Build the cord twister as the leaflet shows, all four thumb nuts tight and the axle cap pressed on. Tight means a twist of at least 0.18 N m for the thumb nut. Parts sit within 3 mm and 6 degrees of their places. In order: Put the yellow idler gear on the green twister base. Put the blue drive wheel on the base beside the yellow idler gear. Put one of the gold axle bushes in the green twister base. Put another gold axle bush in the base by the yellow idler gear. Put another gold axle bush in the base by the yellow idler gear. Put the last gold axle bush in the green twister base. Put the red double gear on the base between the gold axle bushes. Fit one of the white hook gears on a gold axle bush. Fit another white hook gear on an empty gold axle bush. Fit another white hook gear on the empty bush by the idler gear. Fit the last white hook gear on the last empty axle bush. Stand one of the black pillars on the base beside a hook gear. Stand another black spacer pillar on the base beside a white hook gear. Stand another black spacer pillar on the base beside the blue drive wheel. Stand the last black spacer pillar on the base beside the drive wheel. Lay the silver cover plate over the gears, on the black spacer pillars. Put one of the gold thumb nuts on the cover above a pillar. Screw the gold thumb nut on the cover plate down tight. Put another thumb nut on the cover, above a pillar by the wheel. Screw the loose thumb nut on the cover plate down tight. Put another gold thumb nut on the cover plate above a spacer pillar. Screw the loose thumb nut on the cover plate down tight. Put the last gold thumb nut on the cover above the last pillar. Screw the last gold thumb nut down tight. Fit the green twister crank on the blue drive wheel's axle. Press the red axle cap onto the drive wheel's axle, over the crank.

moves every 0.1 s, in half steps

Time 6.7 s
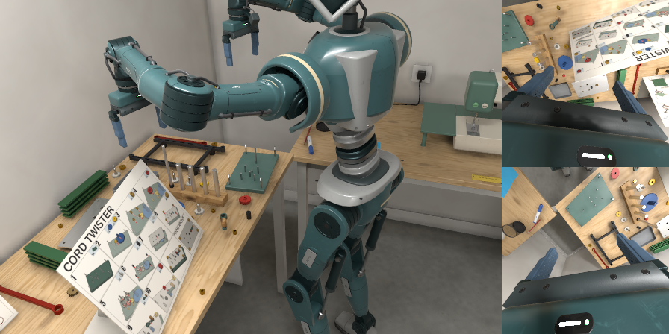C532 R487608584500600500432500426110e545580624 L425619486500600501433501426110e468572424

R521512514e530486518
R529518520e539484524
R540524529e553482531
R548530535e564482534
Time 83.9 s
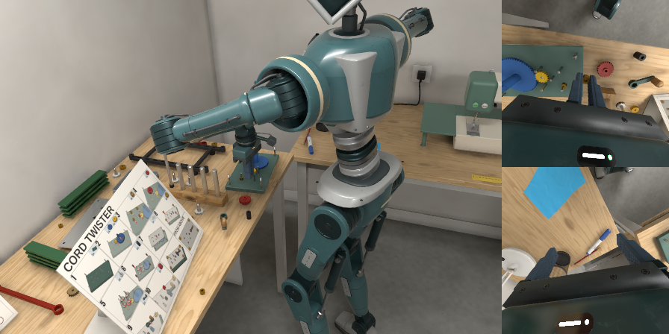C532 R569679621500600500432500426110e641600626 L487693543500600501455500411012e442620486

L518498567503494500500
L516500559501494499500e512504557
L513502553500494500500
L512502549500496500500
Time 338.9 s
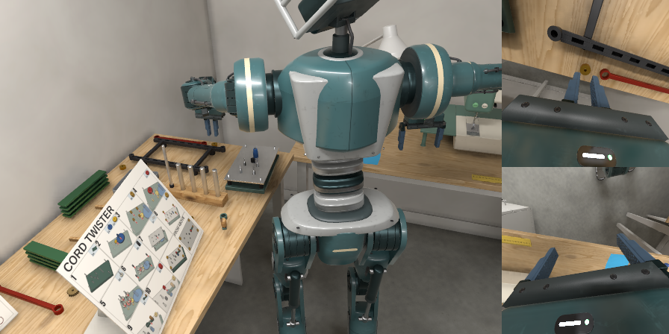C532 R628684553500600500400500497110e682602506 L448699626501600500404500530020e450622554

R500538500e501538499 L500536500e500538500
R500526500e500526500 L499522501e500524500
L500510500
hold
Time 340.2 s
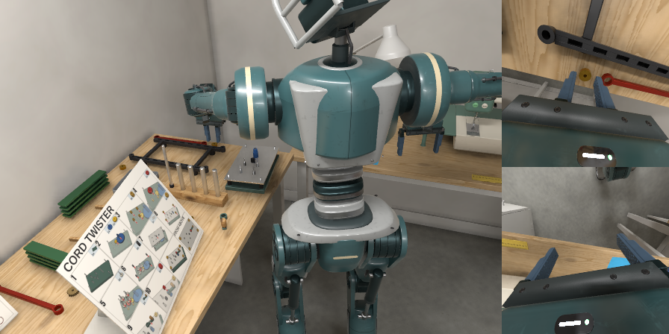C532 R628688553500600500400500497110e682608505 L448705626501600500405500531033e451629554

L501512501
L500512500500504500500
L499512501
L500512503500502497500
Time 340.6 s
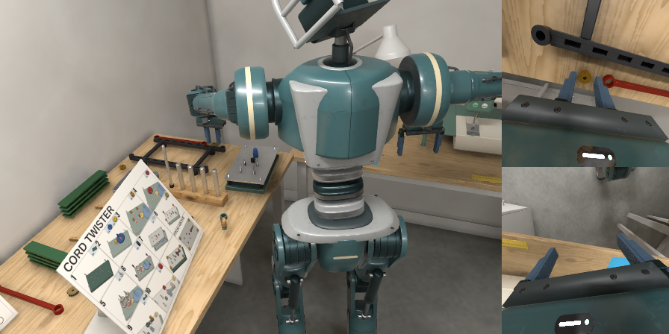C532 R628688553500600500400500497110e682608505 L448708626501600500406501534033e453630555

L501510501500504497500
L500510503500504500500
L500510503
L501510501500502500500
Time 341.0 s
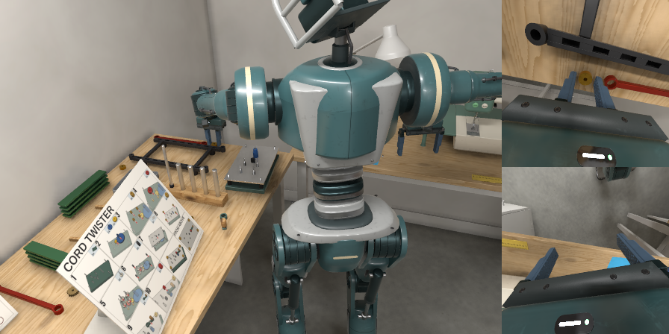C532 R628688553500600500400500497110e682608505 L448710627502600500407501536033e456631556

L499508501
L500506500500502500500
L500504500
hold
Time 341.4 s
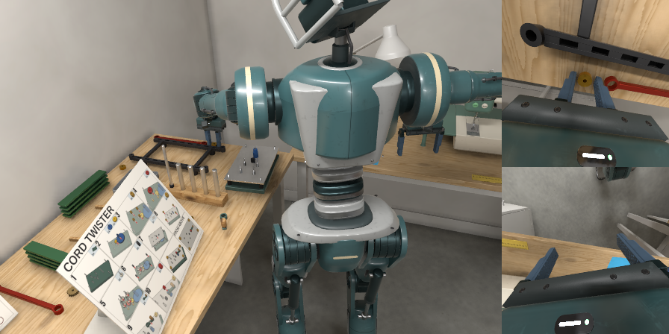C532 R628688553500600500400500497110e682608505 L448711627502600500407501537033e458632557

hold
L500500500500500500496
hold
hold
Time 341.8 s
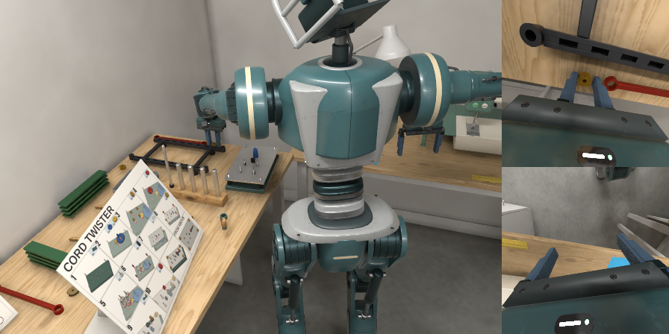C532 R628688553500600500400500497110e682608505 L448711627502600500407501537029e458632557

L500500500500500500496
hold
L500500500500500500496
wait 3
L500500500500500500496
hold
hold
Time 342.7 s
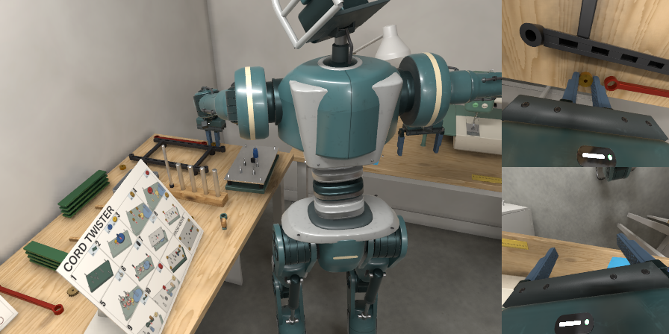C532 R628688553500600500400500497110e682608505 L448711627502600500407501537024e458632557

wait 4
L500496500
L500488500
L499476499
L500466497
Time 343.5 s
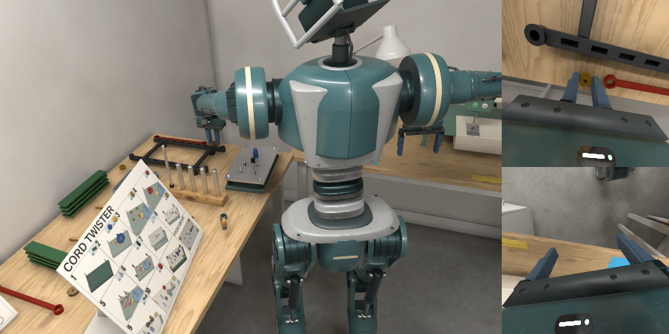C532 R628688553500600500400500497110e682608505 L448709627502600500407501537024e455631556

L500454497
L503444497
L515438489
L529440479
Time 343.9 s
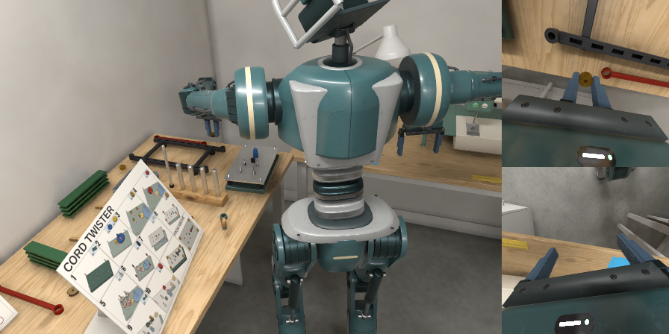C532 R628688553500600500400500497110e682608505 L449697625501600501407501537024e446626552

L545458467e456476473
L558476457
L563488453
L563492456
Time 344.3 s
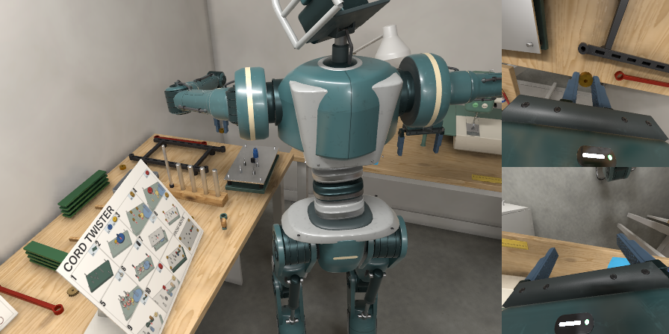C532 R628688553500600500400500497110e682608505 L461690617501600501407501537024e438622546

L558494457
L551496461
L548498464
L544500468500500500500
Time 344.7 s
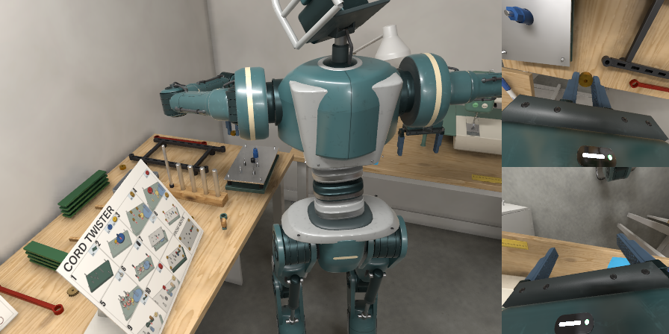C532 R628688553500600500400500497110e682608505 L473689608501600501407501537024e435622543

L539500472
L535504476
L528508480
L522512485
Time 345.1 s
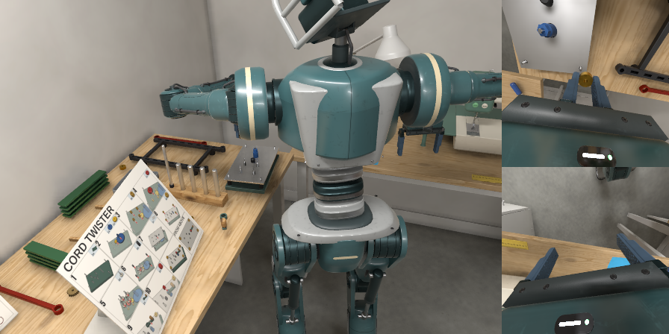C532 R628688553500600500400500497110e682608505 L480690602501600501407501537024e435624543

L514516492
L507516496
L501512499
L500508500
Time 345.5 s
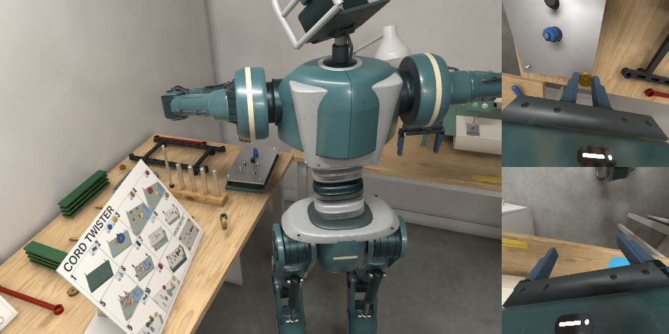C532 R628688553500600500400500497110e682608505 L482693601501600501407501537024e436625543

L500504500
hold
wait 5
L499504501
L499508501
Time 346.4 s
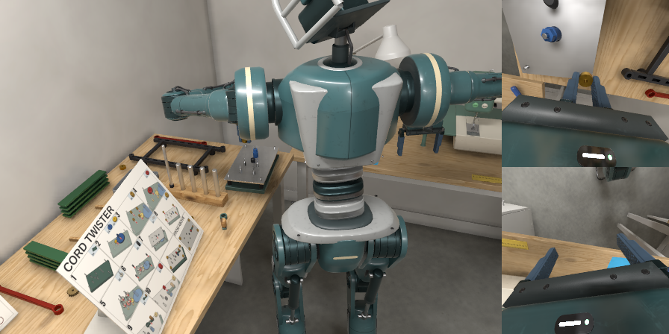C532 R628688553500600500400500497110e682608505 L482694601501600501407501537024e436625543

L499512501
L499510501
L500508500
L500506500e500494503
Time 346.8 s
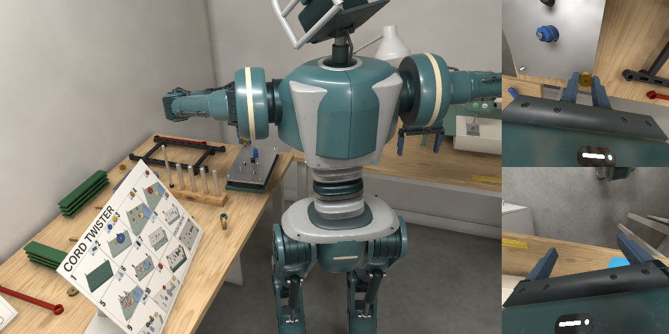C532 R628688553500600500400500497110e682608505 L482696601501600501407501537024e436626543

L500500500e500500500
hold
hold
hold
hold
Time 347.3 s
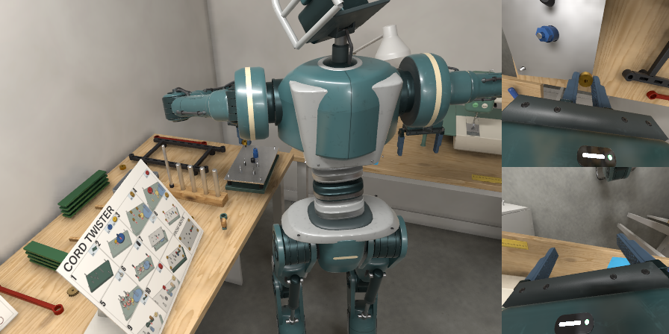C532 R628688553500600500400500497110e682608505 L482696601501600501407501537024e436626543

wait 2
L501500499
hold
L501500499
hold
L500502500
hold
L500504500
L500506500
hold
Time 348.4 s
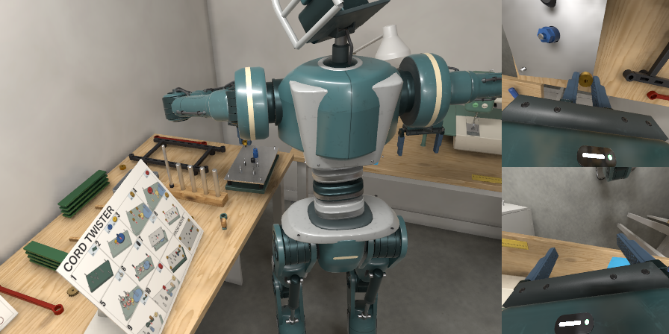C532 R628688553500600500400500497110e682608505 L482696601501600501407501537024e436626543

L500500500
hold
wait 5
L497502500
hold
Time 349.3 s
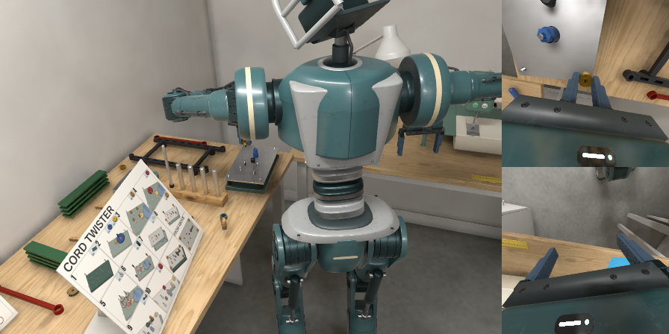C532 R628688553500600500400500497110e682608505 L482696601501600501407501537024e436626543

hold
hold
hold
L500504500
L500506500
L500508500
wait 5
L501508501
L503506500
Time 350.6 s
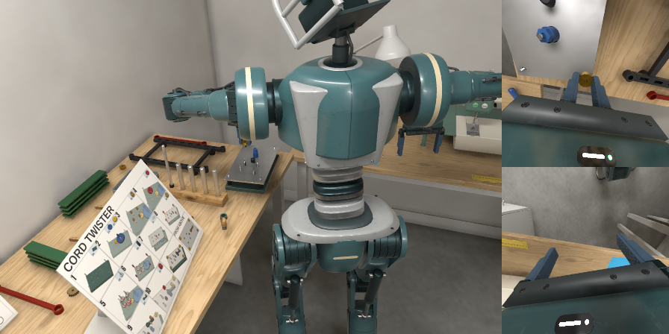C532 R628688553500600500400500497110e682608505 L482696601501600501407501537023e436627543

L501506499
L500508497
hold
hold
L497506497
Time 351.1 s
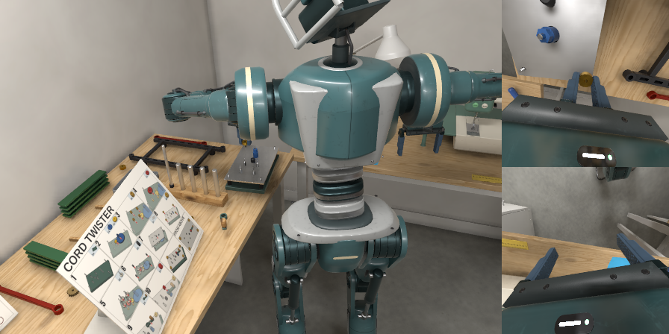C532 R628688553500600500400500497110e682608505 L482696601501600501407501537023e436627543

L496508498
L497508500
hold
L497508503
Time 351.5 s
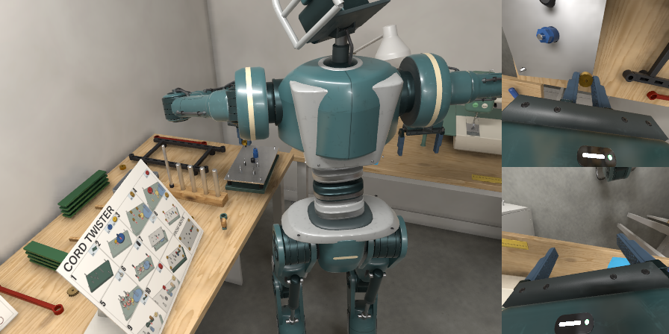C532 R628688553500600500400500497110e682608505 L482696601502600501407501537023e436627543

hold
L498508504
L501508504
hold
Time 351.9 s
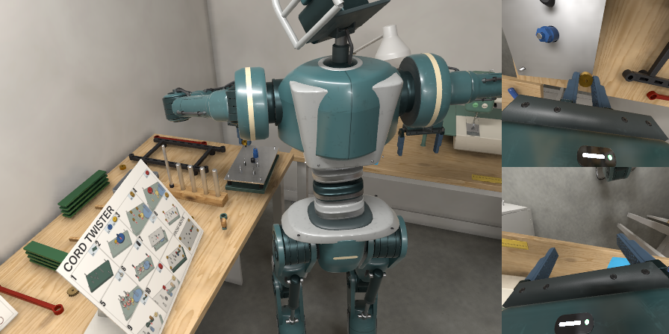C532 R628688553500600500400500497110e682608505 L482696601501600500407501537023e437627543

L503506503
L506506503
L506506500
hold
L501502499
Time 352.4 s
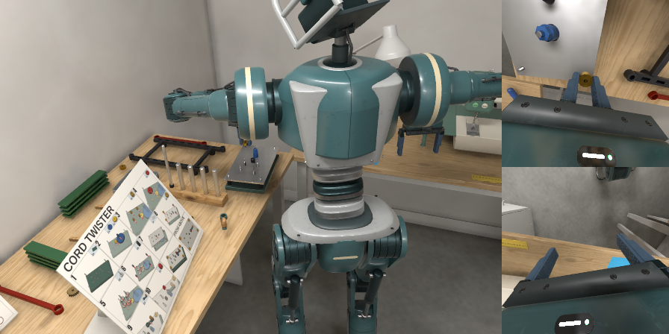C532 R628688553500600500400500497110e682608505 L482697602501600501407501537023e437627543

L501504499
L501506499
L501508499
L500508500500500500500
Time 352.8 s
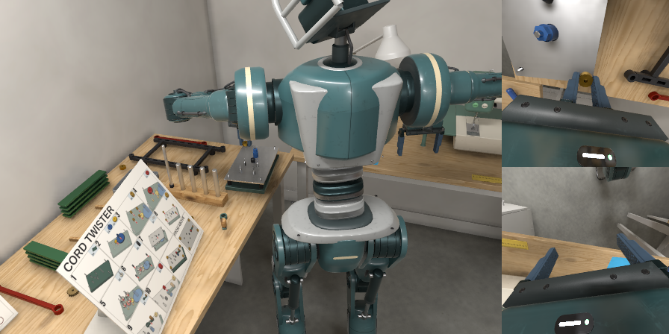C532 R628688553500600500400500497110e682608505 L482698602501600501407501537024e437627543

L501504499
L501506499500500503500
hold
L500508500
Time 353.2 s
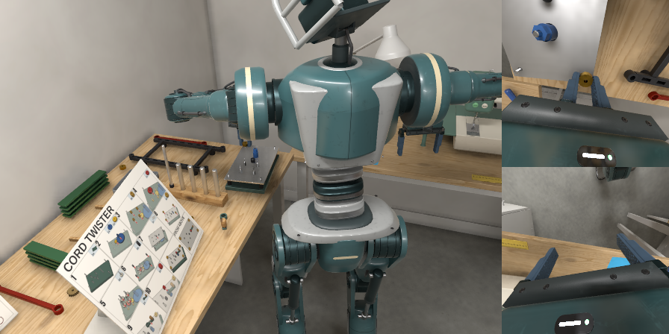C532 R628688553500600500400500497110e682608505 L482698602500600501407500537023e437628544

hold
hold
hold
hold
L497508500
L500500500
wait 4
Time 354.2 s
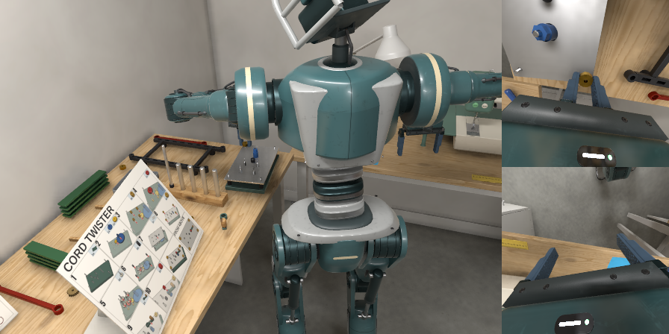C532 R628688553500600500400500497110e682608505 L482698602500600501407500537023e437628544

L500500500500500500514
L500500500500500500508
hold
hold
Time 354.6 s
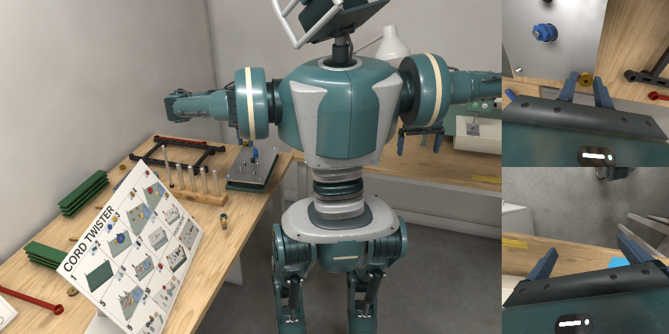C532 R628688553500600500400500497110e682608505 L482698602500600501407500537031e437628544

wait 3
L500500500499500499500
L500500497
hold
hold
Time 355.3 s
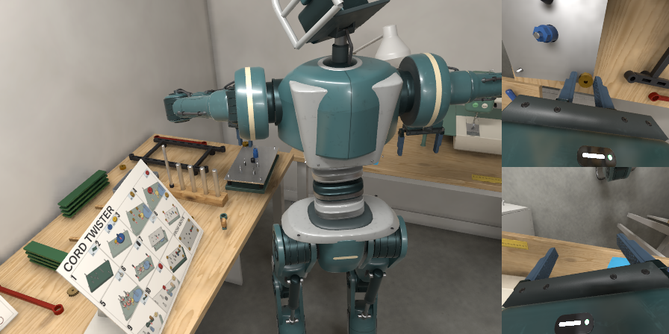C532 R628688553500600500400500497110e682608505 L482698602501600500407500537031e437628543

hold
L500502500501500499497
hold
L500500500500500500497
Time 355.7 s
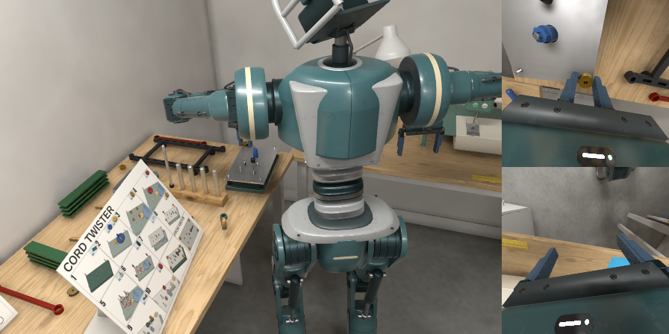C532 R628688553500600500400500497110e682608505 L482699601501600501407501537025e437628543

hold
L500500500500500500497
L500500500
L500500500500500500497
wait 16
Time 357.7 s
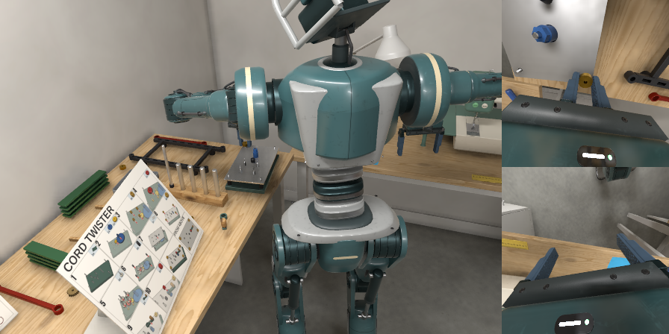C532 R628688553500600500400500497110e682608505 L482698602501600501407501537023e437628543

L500500500500504500500
L500500500500516500500
L500500500500526500500
L500500500500530500500
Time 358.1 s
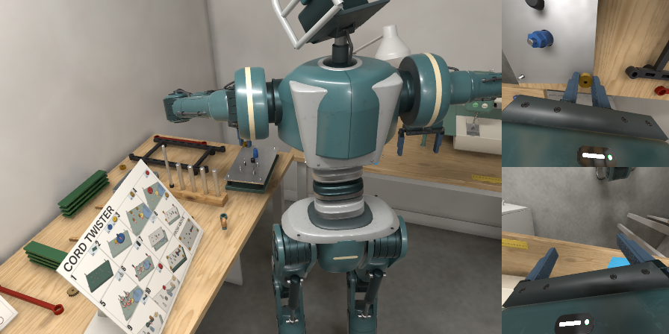C532 R628688553500600500400500497110e682608505 L482698602501600501413501549023e437628543

L500500500500532500500
L500500500500532500500
L500500500500530500500
L500500500500530500500
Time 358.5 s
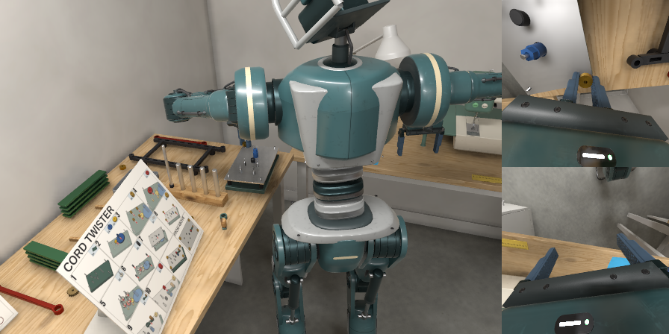C532 R628688553500600500400500497110e682608505 L482698601501600500427501569023e437627543

L500500500500530500500
L500500500500530500500
L500500500500530500500
L500500500500530500500
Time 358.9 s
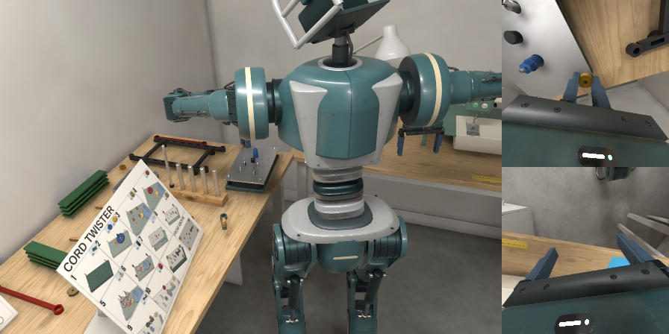C532 R628688553500600500400500497110e682608505 L482698601501600500445501584023e437627543

L500500500500530500500
L500500500500530500500
L500500500500530500500
L500500500500530500500
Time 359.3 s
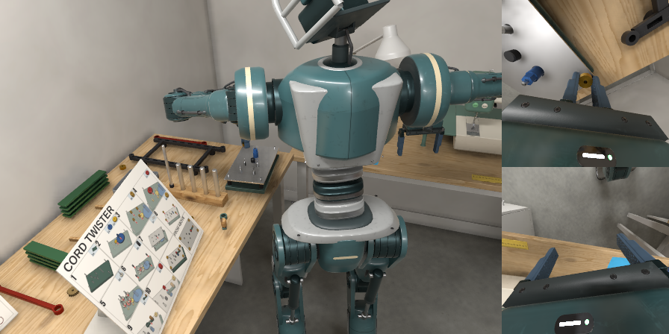C532 R628688553500600500400500497110e682608505 L482698601501600500466501594023e437627544

L500500500500530500500
L500500500500530500500
L500500500500524500500
L500500500500514500500
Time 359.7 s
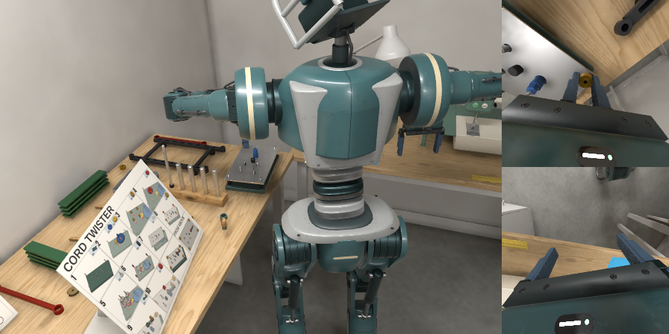C532 R628688553500600500400500497110e682608505 L482699601501600499485501599023e437626544

hold
hold
L500500500500510500500
L500500500500536500500
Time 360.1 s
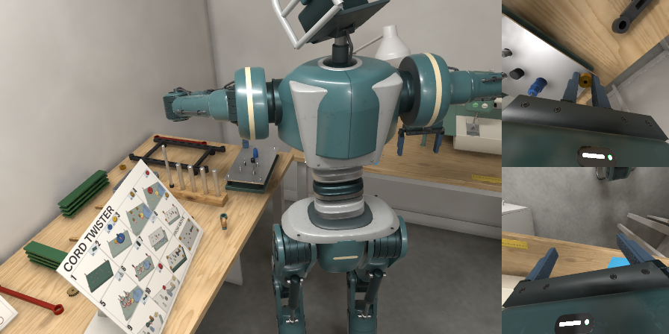C532 R628688553500600500400500497110e682608505 L482699601501600499493501600023e437626544

L500500500500558500500
L500500500500566500500
L500500500500568500500
L500500500500568500500
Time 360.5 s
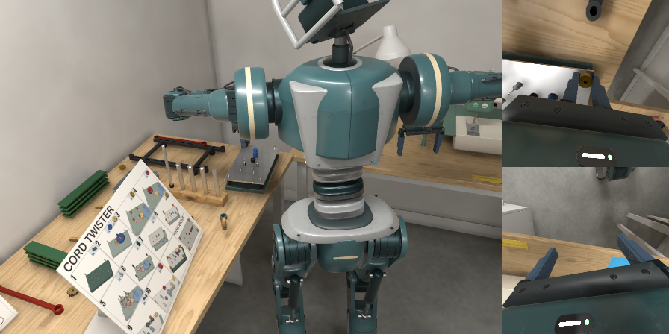C532 R628688553500600500400500497110e682608505 L481699601501600499541501591023e437626544

L500500500500566500500
L500500500500566500500
L500500500500566500500
L499500501500568500500
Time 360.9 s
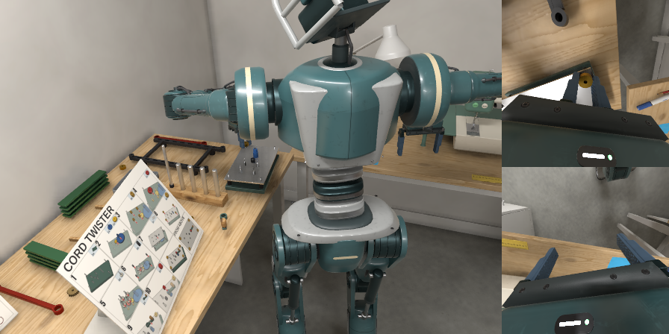C532 R628688553500600500400500497110e682608505 L481699601500600499581501559023e437625544

L499500501500568500500
L500500500500566500500
L500500500500566500500
L500500500500566500500
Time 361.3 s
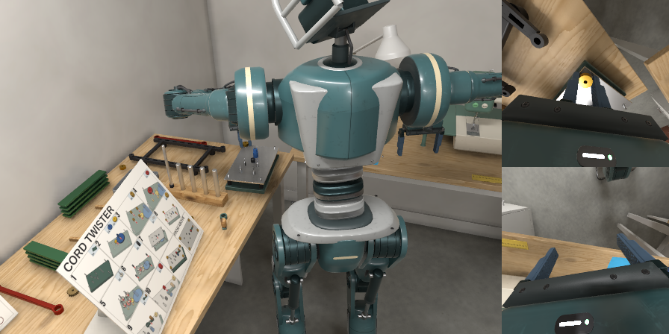C532 R628688553500600500400500497110e682608505 L481699601499600499599501512023e437625544

L500500500500566500500
L500500500500556500500
L500500500500530500500
hold
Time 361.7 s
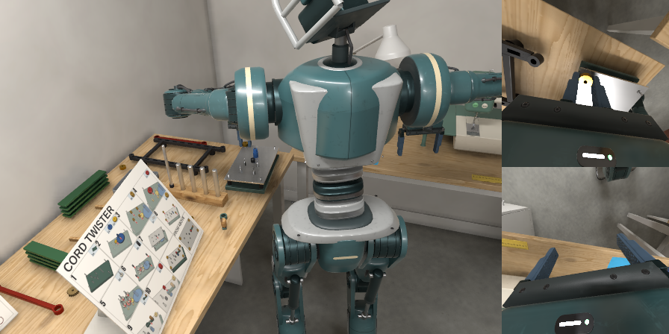C532 R628688553500600500400500497110e682608505 L481699601499600499598501480023e437624544

hold
L500500500500500500513
hold
hold
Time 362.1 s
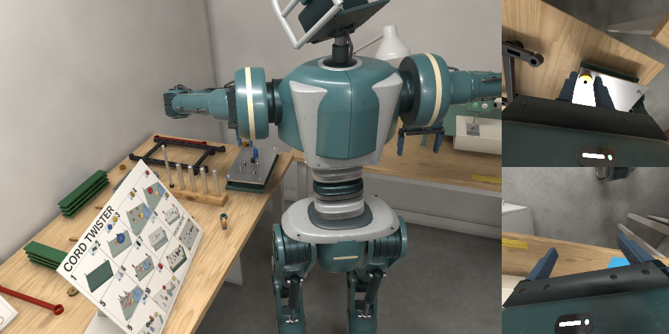C532 R628688553500600500400500497110e682608505 L481699601499600499598501480036e437624544

hold
hold
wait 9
L500500500500490500500
L500500500500466500500
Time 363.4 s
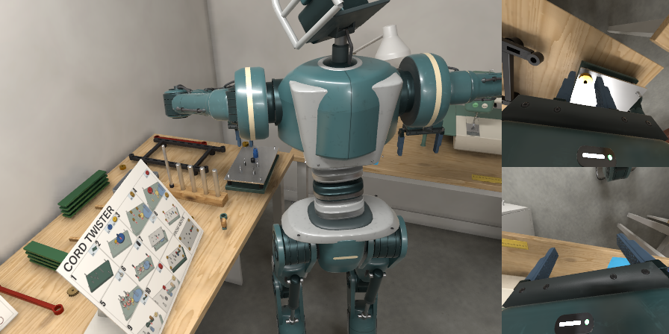C532 R628688553500600500400500497110e682608505 L481699601499600499599501487036e437625544

L500500500500448500500
L500500500500442500500
L500500500500440500500
L500500500500438500500
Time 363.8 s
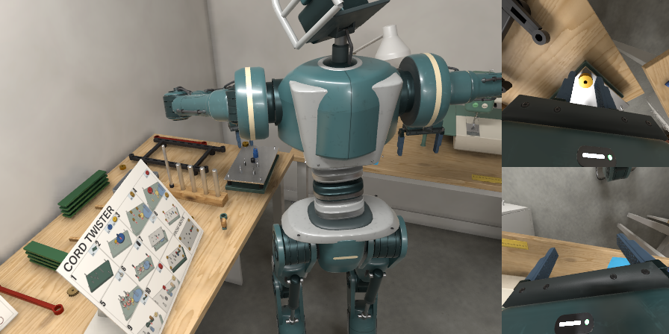C532 R628688553500600500400500497110e682608505 L481699601500600499595501531036e437626544

L500500500500438500500
L500500500500440500500
L500500500500440500500
L500500500500438500500
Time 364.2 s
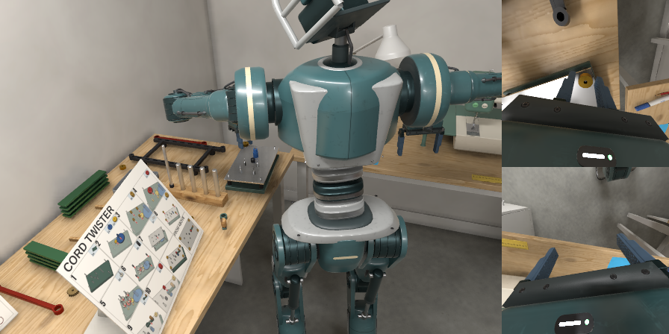C532 R628688553500600500400500497110e682608505 L481699601501600499571500570036e437627543

L500500500500440500500
L501500501500440500500
L501500501500440500500
L500500500500440500500
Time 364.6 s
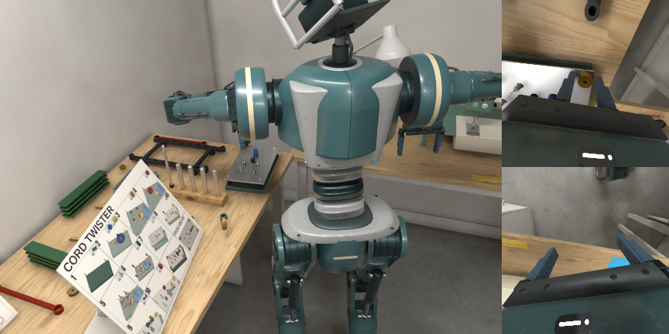C532 R628688553500600500400500497110e682608505 L481699601501600499532500595036e437629543

L500500500500440500500
L500500500500440500500
L500500500500440500500
L500500500500440500500
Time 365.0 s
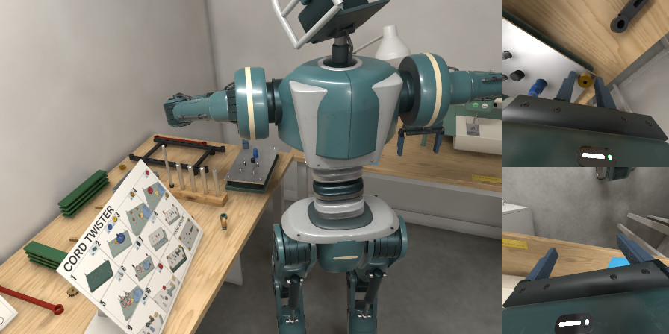C532 R628688553500600500400500497110e682608505 L482699601501600500486500599036e437630542

L500500500500440500500
L500500500500438500500
L500500500499440499500
L501500499499440499500
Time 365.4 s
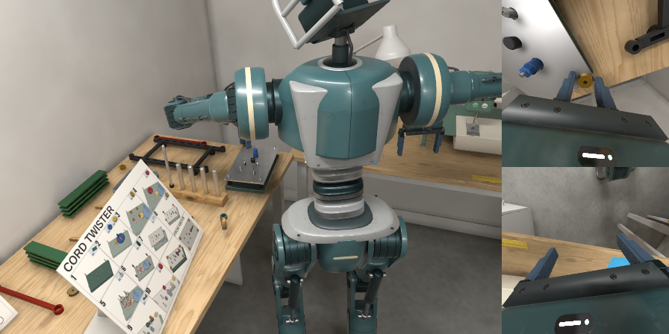C532 R628688553500600500400500497110e682608505 L482698601502600500443501582036e437632541

L500500500500440500500
L500500500500440500500
L500500500500440500500
L500502500500440500500
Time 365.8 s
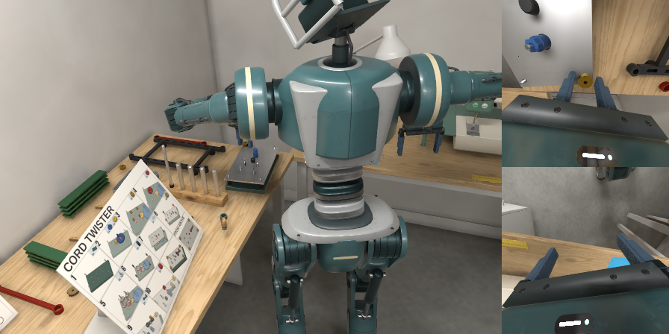C532 R628688553500600500400500497110e682608505 L482699601502600501412501548036e438634541

L500500500500438500500
L500500500499450501500
L500500500500474500500
L500500500500492500500
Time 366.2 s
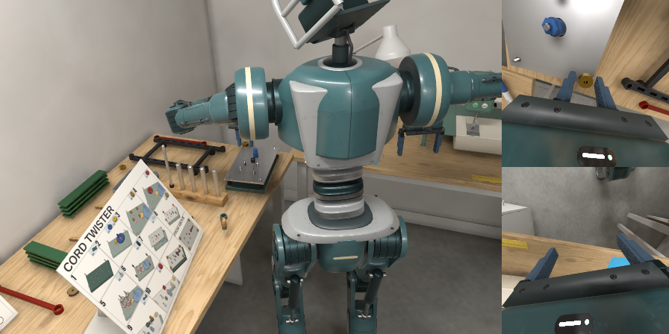C532 R628688553500600500400500497110e682608505 L482699602501600501402501520036e438636540

L500500500
hold
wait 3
L500500500500500500497
hold
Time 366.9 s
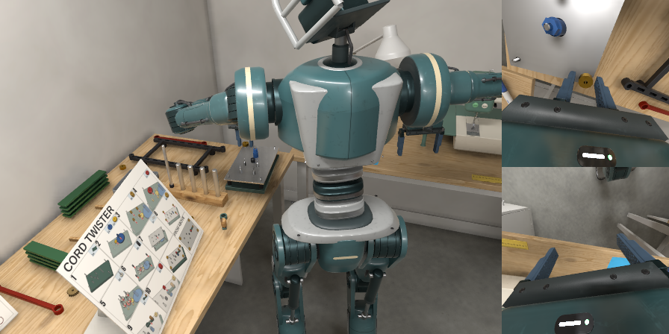C532 R628688553500600500400500497110e682608505 L482699602501600501402501520036e438636541

hold
L499500501500500500497
hold
L500500500500500500497
